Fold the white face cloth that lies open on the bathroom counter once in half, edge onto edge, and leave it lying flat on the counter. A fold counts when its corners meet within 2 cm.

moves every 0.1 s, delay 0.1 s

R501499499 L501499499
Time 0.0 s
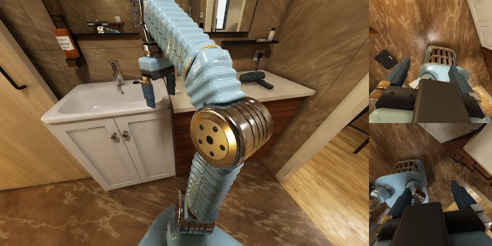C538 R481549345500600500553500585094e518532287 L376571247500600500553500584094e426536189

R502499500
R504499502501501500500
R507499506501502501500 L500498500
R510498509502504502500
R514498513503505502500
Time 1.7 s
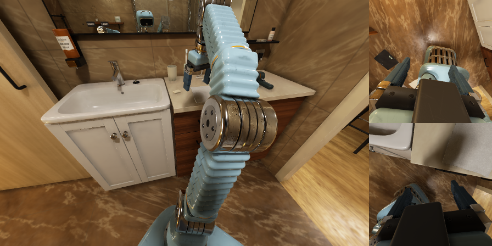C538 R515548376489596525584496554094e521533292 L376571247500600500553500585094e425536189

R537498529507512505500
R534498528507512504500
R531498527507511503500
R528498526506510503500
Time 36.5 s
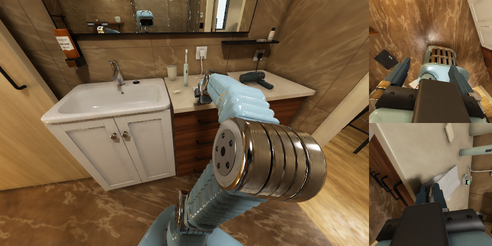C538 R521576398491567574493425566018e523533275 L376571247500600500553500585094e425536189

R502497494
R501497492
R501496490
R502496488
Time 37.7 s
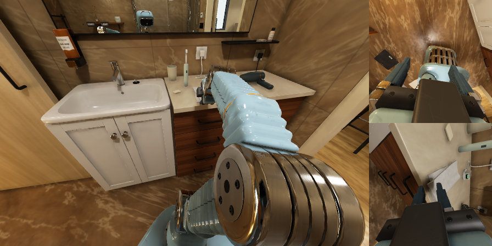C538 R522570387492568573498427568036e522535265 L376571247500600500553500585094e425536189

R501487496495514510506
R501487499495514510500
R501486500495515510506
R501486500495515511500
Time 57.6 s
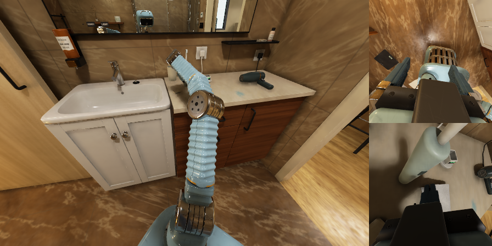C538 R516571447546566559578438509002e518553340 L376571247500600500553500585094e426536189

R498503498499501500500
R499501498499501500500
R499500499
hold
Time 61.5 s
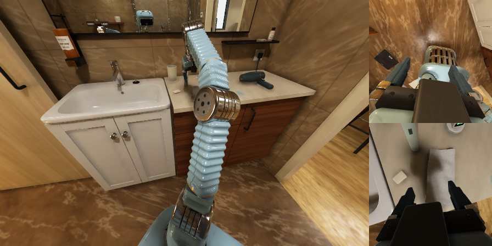C538 R514557418509589544598484512083e522542323 L376571247500600500553500585094e425536189

R504494479496501507500
R504495481497500506504
R504496484498500505500
R504497487498500504500
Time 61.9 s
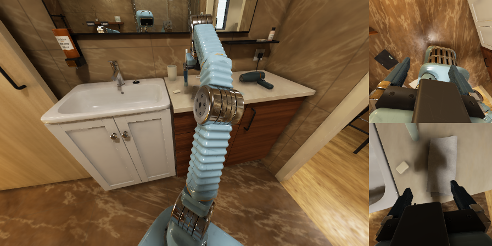C538 R515555410500592540599495511093e520538316 L376571247500600500553500585094e425536189

R503497491
R502498494499500502500
hold
R501498498
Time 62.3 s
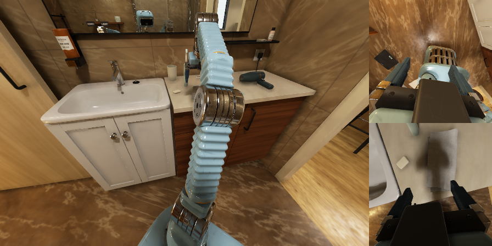C538 R516554406496592538599500511093e519537313 L376571247500600500553500585094e425536189

hold
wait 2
R500499499500500499500
R499500500499501497490
R497502500498503495500
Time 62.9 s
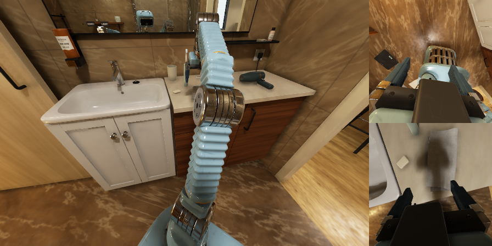C538 R516554406496592538599500511093e519537313 L376571247500600500553500585094e425536189

R495504500498504493483
R495505500498505490500
R495506500497505489487
R495509501497506487500
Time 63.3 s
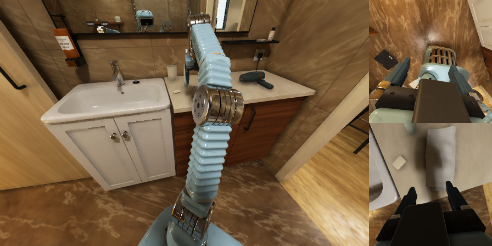C538 R515556406506593535599491507072e519538315 L376571247500600500553500585094e425536189

R494512501496507487488
R494514501496507486500
R494515500496507487491
R495515500496507487500e501512522
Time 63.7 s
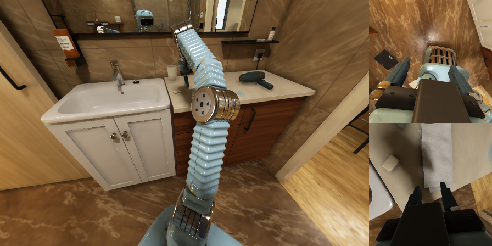C538 R512561407526592528596474499046e520541322 L376571247500600500553500585094e426536189

R495515499496507488493
R497516500496507489500
R498515500496506491496
R499515500496505492500
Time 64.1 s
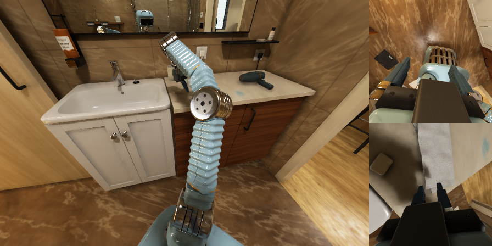C538 R510568407543588520590458492030e520546330 L376571247500600500553500585094e426536189

R500515499496505494500
R500513499497504495500
R500511499498503497500
R500507499499502498500e496502502
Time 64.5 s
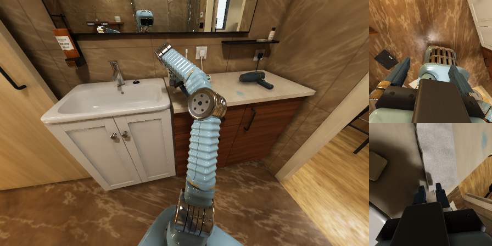C538 R510574408552585512585449488026e518549335 L376571247500600500553500585094e426536189

R500503499499501499503
R500500499
R501499499
R501498499500500500495
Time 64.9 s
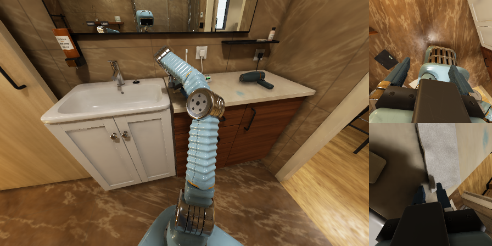C538 R510577408554584510584447488029e517549336 L376571247500600500553500585094e426536189

hold
hold
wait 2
R501499498
R501500498501500501500
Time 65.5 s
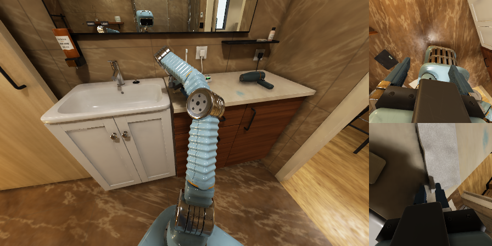C538 R510577408554584510584447488024e517550336 L376571247500600500553500585094e426536189

R501500498501500502500
R502500498500500503500
R503501498500500502500
R505500498
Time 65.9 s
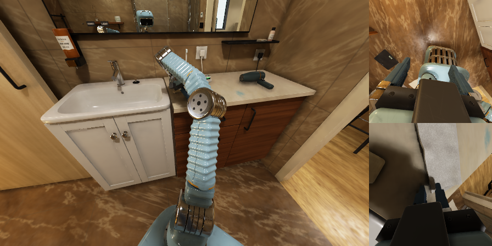C538 R510577408552585510585449488024e518549335 L376571247500600500553500585094e426536189

R506500497
R507500496
R507500497
hold
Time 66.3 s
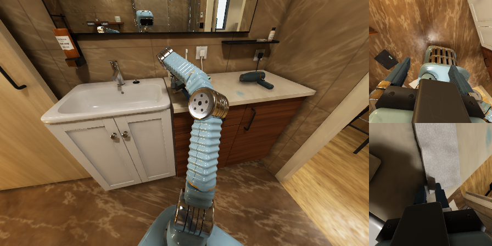C538 R512578407551585511586450487024e519548333 L376571247500600500553500585094e426536189

hold
hold
R503500499500500500495
hold
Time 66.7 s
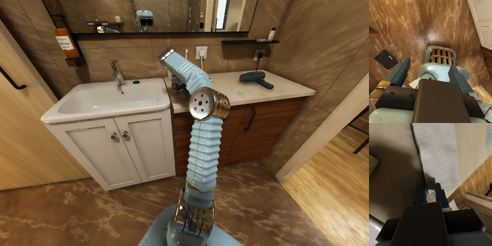C538 R513578407551585511586450488024e519547332 L376571247500600500553500585094e426536189

hold
hold
R501499500500500499496
hold
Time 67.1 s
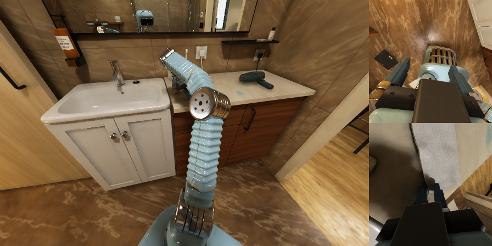C538 R513578407551585510586450488015e520547332 L376571247500600500553500585094e426536189

R500498499500500500496
hold
R500499499
R501499499
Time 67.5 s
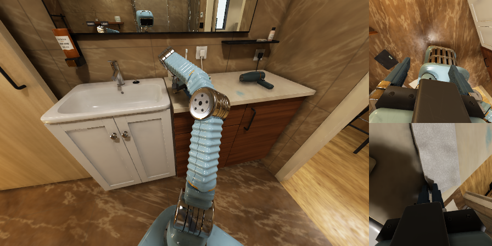C538 R513578407551585510586450488012e519547332 L376571247500600500553500585094e426536189

R501500499500500500495
hold
hold
hold
R501498499501500500495
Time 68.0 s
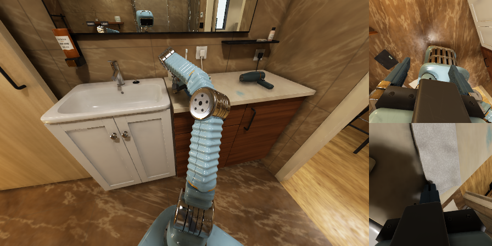C538 R513578407551585510586450488004e520547332 L376571247500600500553500585094e426536189

hold
hold
R500499499
hold
hold
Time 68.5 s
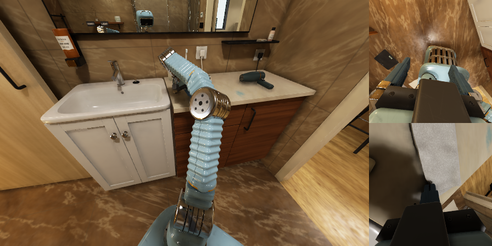C538 R513579407551585511586450487002e520547332 L376571247500600500553500585094e426536189

R500498499
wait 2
R500497499
R501495499500500499500
R501493498500500498500
R501492498499500497500
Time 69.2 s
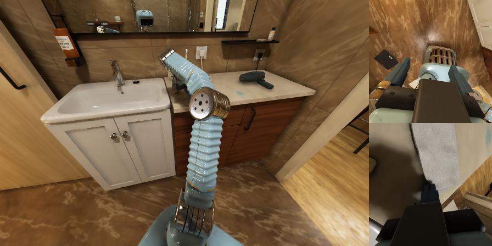C538 R513578407552585511585450487002e519547332 L376571247500600500553500585094e426536189

R501492497499499497500
R502493497500499497500
R503494496500499497500
R503495495500498497500
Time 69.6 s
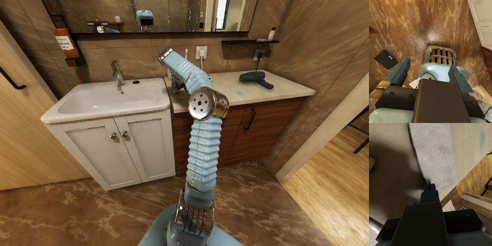C538 R514575406555583511584446489002e519547332 L376571247500600500553500585094e426536189

R503496494500497498500
R503497492500497498500
R503497492500497498500
R504498492500497498500
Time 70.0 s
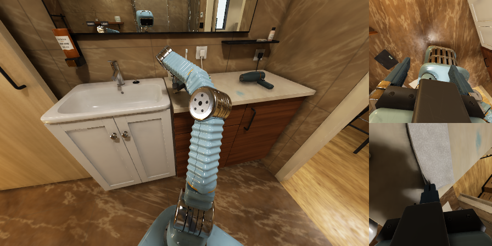C538 R515575404557581512582444492002e519545329 L376571247500600500553500585094e426536189

R504498493
R503499494500498500500
hold
hold
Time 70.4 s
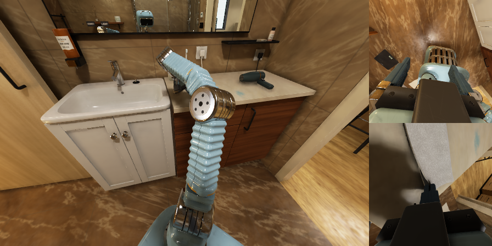C538 R516575402557581514582443494002e519543325 L376571247500600500553500585094e426536189

hold
R500499498500499500500
hold
R500500497500498501500
R500501497
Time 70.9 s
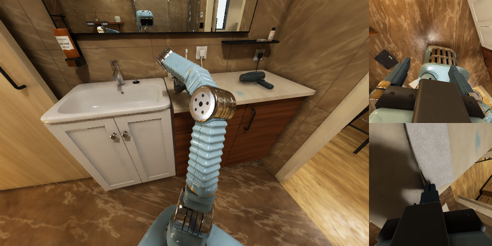C538 R516575402557581515582443495002e519542323 L376571247500600500553500585094e426536189

R500502496500498502500
R500502497
R500502497500498501500
R500501498500499501514
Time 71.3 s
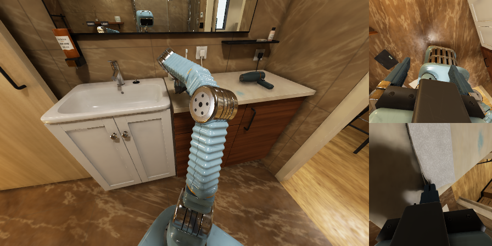C538 R516576401555582516583445497002e519541321 L376571247500600500553500585094e426536189

R501499498500499501506
R502498499
R502497499
R502497499500500500508
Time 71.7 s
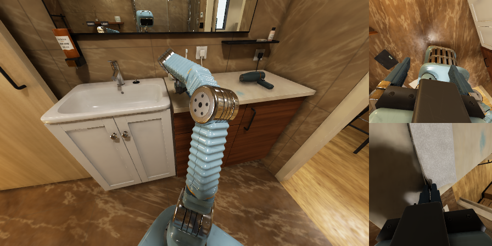C538 R516577401554583517584446498006e519540320 L376571247500600500553500585094e426536189

R501496499
R500495498500500500508
R497492498501500501500
R495489498501500502506
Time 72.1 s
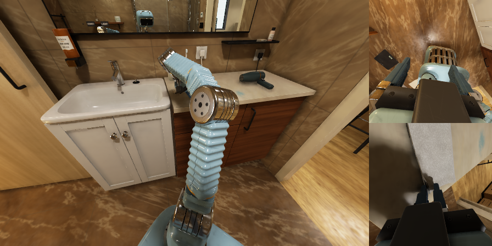C538 R516576401554583517584446498017e519540320 L376571247500600500553500585094e426536189

R494486499502499503500
R495486500502498505509
R497484500503497507500
R499484500503497508511
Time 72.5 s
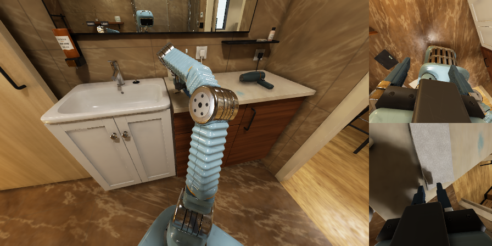C538 R514572401550584519586449498032e519540319 L376571247500600500553500585094e426536189

R500483500504496510500
R500482500504495512513
R500481499504494514500
R501481499505494514512
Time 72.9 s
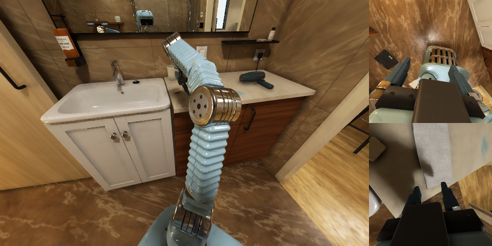C538 R513566401537589525592461501056e518538315 L376571247500600500553500585094e426536189

R502481498505495514500
R503481498505496513510
R503481499505496513500
R503482499504496512508
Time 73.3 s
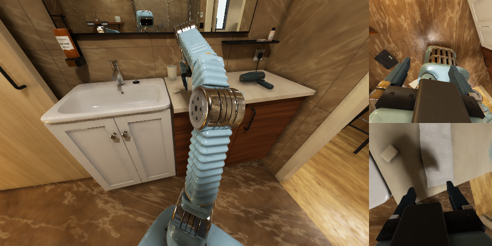C538 R514559401518593533598479506078e517535309 L376571247500600500553500585094e426536189

R503485498503497511500
R503488498503497509506
R503490498503498508500
R503492499503498506500
